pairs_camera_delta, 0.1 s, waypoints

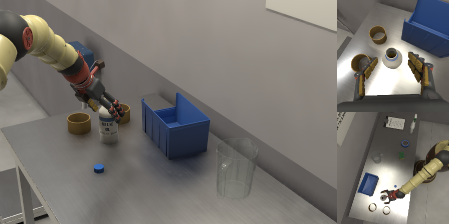R -207 -1 1612, 29 53 80, 84 26 -48, 96. Camera 845, 2 -89 -45

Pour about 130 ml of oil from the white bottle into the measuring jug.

position x=+6 y=+11 z=+17 rotation rx=+1.0 ry=+0.6 rz=-0.5
